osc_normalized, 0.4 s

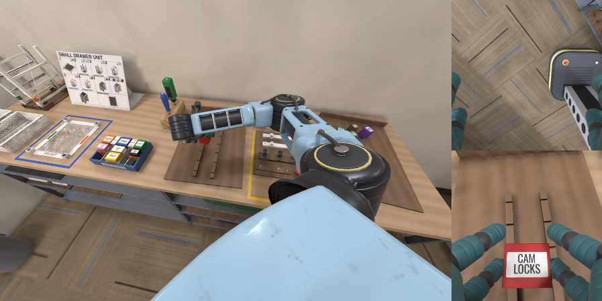R 515 -286 944, 42 -57 -70, -80 -60 0, 35, tips 19 -26 131, 19 25 131, -19 27 131, -19 -27 131. L 378 426 1142, 0 0 -100, 0 -100 0, 112, tips 19 66 131, 19 -66 131, -19 -66 131, -19 66 131. Base. Head -41 53. Camera 109 -48 1399, 45 -40 -80, -66 -75 0

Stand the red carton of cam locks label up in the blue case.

[-0.002, 0.001, 0.001, 0.000, 0.000, 0.000, 0.37, 0.000, 0.000, 0.000, 0.000, 0.000, 0.000, 0.000, 0.000, 0.000, 0.000, 0.000, 0.000, -0.002, 0.001, 0.001, 0.000, 0.000, 0.000, -1.00, 0.000, 0.000, 0.000, 0.000, 0.000, 0.000, 0.000, 0.000, 0.000, 0.000, 0.000, 0.000, 0.080, 0.065, 0.000, 0.000, 0.000]
